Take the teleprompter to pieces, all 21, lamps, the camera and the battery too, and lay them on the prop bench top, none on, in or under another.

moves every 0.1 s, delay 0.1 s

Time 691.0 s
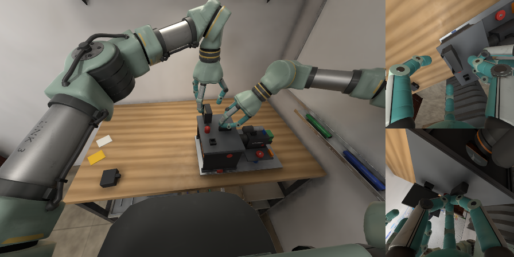C546 R529592345436577494510501401000t500496646i503505645m493503646e617537302 L512576357500600500599500511080t500548647i542476646m458476646e456530316 E494546

hold
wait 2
L498499498
L497499498
hold
hold
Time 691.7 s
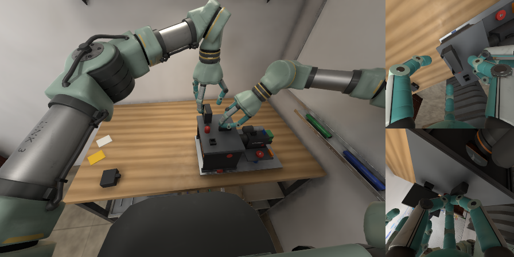C546 R529592345436577494510501401000t500496646i502505645m493503646e617537302 L512576357500600500599500511080t500548647i542476646m458476646e456530316 E494546

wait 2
L499501499t500492500i493504500m508504500
L499502499t500488500i490506500m511506500
L499506498t500498500i498501500m502501500
L498508498t500493498i491506498m509505498
L499513498t500499500i499501500m501501500
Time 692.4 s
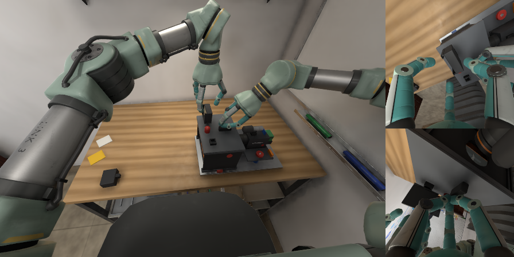C546 R529592345436577494510501401000t500496646i502505645m493503646e617537302 L512577357500600500599500511064t500540647i535480646m465480646e455531316 E494546

L499515498t500492499i492505499m508505499
L500517499t500499501i499500501m501500501
L499516499t500495499i493503499m506503499e501516503
L499513499t500501501i502499501m498499501
L499510499m498499501
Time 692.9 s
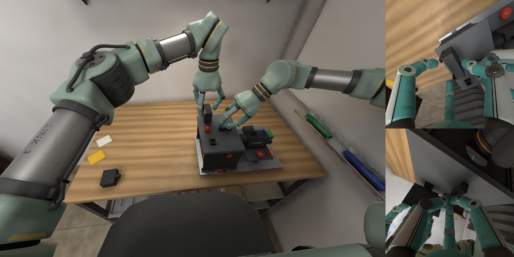C546 R529592345436577494510501401000t500496646i502505645m493503646e617537302 L512583356500600500599500511052t500535646i529483646m471483646e454535317 E494546

hold
Lt500501500
L499500499
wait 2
Lt500494500i495502500m505503500
hold
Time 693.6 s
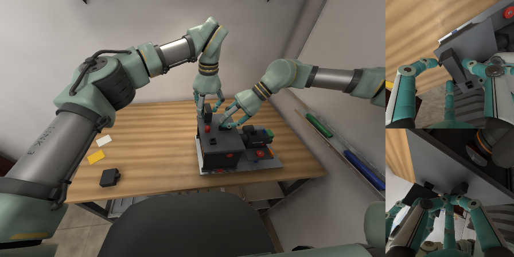C546 R529591345436577494510501401000t500496646i502505645m493503646e617536302 L512585356500600500599500511056t500536647i531482647m469482647e454537317 E494546

Lt500494500i495503500
Lt500494500i496503500m505503500
Lt500499500i496503500m505503500
Li495503500
Li495502500m505503500
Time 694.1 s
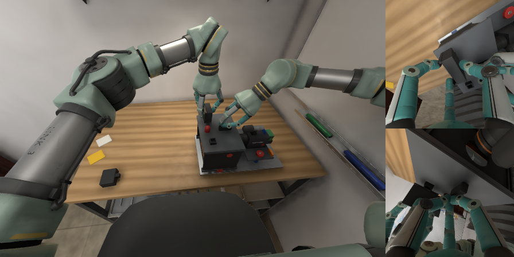C546 R529591345436577494510501401000t500496646i502505645m493503646e617536302 L512585356500600500599500511041t500530647i525486647m476486647e454537317 E494546

Li495503500m505503500
Li495503500m505503500
Li495503500m505503500
Li495503499m506504499
Li495503499m506504499
